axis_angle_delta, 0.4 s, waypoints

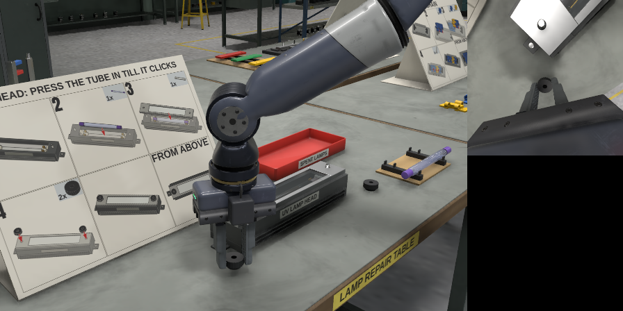R 596 16 879, 0 0 -100, -94 -34 0, 28. Base. Camera 548 700 1316, 7 -93 -37, -100 -7 0

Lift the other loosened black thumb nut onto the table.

position: 0.0 -0.1 -1.4; rotation: -0.01 0.02 -1.00 9.7; gripper: 0.0
base: 0.0 0.0 0.0
